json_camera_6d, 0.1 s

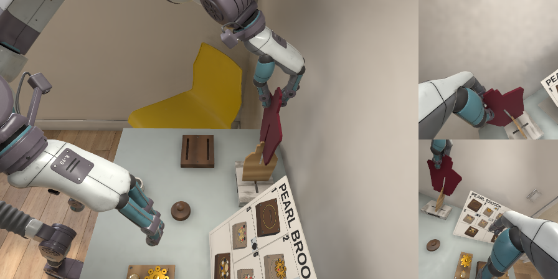R -155 126 442, -2 68 73, 96 22 -18, 119, tips 21 -13 152, 30 130 154, 6 130 155. L 147 -90 623, -1 69 73, -100 -3 1, 0, tips 21 -47 153, 30 -67 154, 5 -66 154. Camera 710, 2 -68 -73
{"right": {"position": [-0.155, 0.126, 0.442], "rotation": [0.286, -0.697, 0.657, 0.958, 0.224, -0.179], "gripper": 0.119, "thumb": [0.021, -0.013, 0.152], "index": [0.030, 0.130, 0.154], "middle": [0.006, 0.130, 0.155]}, "left": {"position": [0.147, -0.090, 0.623], "rotation": [-0.032, 0.727, -0.686, -0.999, -0.031, 0.014], "gripper": 0.000, "thumb": [0.021, -0.047, 0.153], "index": [0.030, -0.067, 0.154], "middle": [0.005, -0.066, 0.154]}}

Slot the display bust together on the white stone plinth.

{"right": {"position": [-0.155, 0.126, 0.442], "rotation": [0.286, -0.697, 0.657, 0.958, 0.224, -0.179], "gripper": 0.119, "thumb": [0.021, -0.013, 0.152], "index": [0.030, 0.130, 0.154], "middle": [0.006, 0.130, 0.155]}, "left": {"position": [0.147, -0.081, 0.634], "rotation": [-0.032, 0.726, -0.687, -0.999, -0.031, 0.015], "gripper": 0.000, "thumb": [0.022, -0.072, 0.143], "index": [0.029, -0.052, 0.148], "middle": [0.006, -0.056, 0.149]}}
